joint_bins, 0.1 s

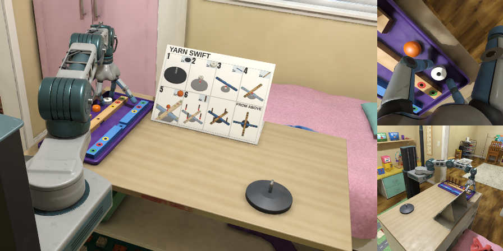R joints -21 2 74 34 0 72 20, 733 237 27, 1 0 -100, 100 -2 1, 50, tips 0 -35 157, 124 0 138, 0 34 157, -124 0 138. Torso joints 585. Base. Camera -529 -485 773, 82 24 -51, 32 -95 7

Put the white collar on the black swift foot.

128 128 128 128 128 128 128 78 128 130 128 128 128 128 128 126 128 128 128 128 128 128 128 128
